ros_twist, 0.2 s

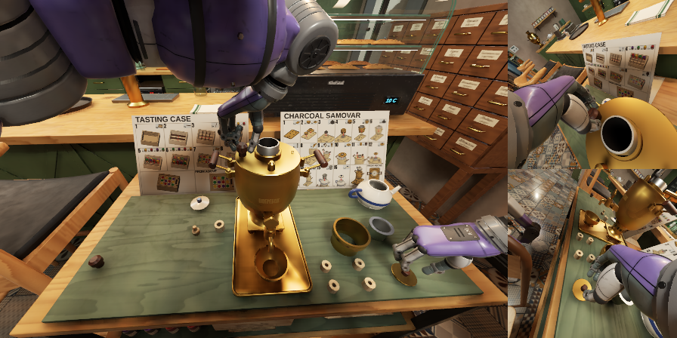R 316 -402 69, 0 0 -100, 46 89 0, 28, tips 15 26 124, 23 68 125, 6 68 126, -10 40 66. L 537 -34 288, 0 0 -100, -54 -84 0, 23, tips 15 -28 124, 24 -66 126, 7 -66 125, -10 -40 66. Base. Head -8 37. Camera 196 -12 478, 79 -11 -60, -14 -99 0

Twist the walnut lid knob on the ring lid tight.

right_twist: {linear: {x: 0.000, y: 0.000, z: 0.000}, angular: {x: 0.00, y: 0.00, z: 0.00}}
right_gripper: {position: 0.028}
right_thumb: {thumb_x: 0.000, thumb_y: 0.000, thumb_z: 0.000}
right_index: {index_x: 0.000, index_y: 0.000, index_z: 0.000}
right_middle: {middle_x: 0.000, middle_y: 0.000, middle_z: 0.000}
right_ring: {ring_x: 0.000, ring_y: 0.000, ring_z: 0.000}
left_twist: {linear: {x: 0.000, y: 0.000, z: 0.000}, angular: {x: 0.00, y: 0.00, z: 0.00}}
left_gripper: {position: 0.018}
left_thumb: {thumb_x: 0.001, thumb_y: -0.009, thumb_z: -0.004}
left_index: {index_x: 0.000, index_y: 0.006, index_z: 0.000}
left_middle: {middle_x: -0.001, middle_y: 0.001, middle_z: -0.002}
left_ring: {ring_x: 0.000, ring_y: 0.000, ring_z: 0.000}
cmd_vel: {linear: {x: 0.000, y: 0.000}, angular: {z: 0.00}}
head: {pan: 0.00, tilt: 0.00}
